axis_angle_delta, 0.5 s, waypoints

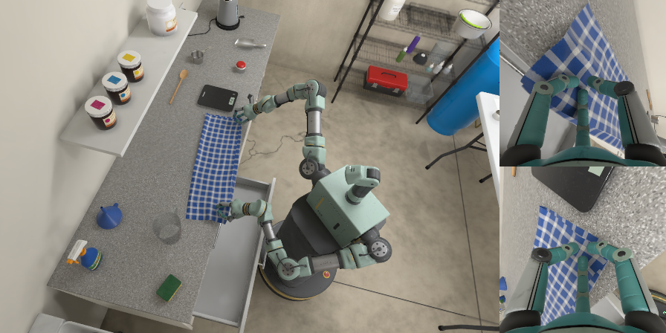R 97 -777 948, 46 -49 -74, -51 54 -67, 16, tips 0 -16 147, 14 8 146, -14 8 146. L 455 -338 929, 55 -61 -57, 38 -42 82, 15, tips 0 16 147, 14 -7 146, -13 -7 146. Camera 765 154 2348, -34 -38 -86, -84 53 10

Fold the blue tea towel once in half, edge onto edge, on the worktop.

right position: 0.0 0.0 0.0; gripper: 1.6; index: 0.0 0.0 0.0; middle: 0.0 0.1 0.0
left position: -0.3 0.4 -0.2; gripper: 1.8; thumb: 0.0 0.0 0.0; index: 0.1 -0.3 0.1; middle: -0.1 -0.4 0.1
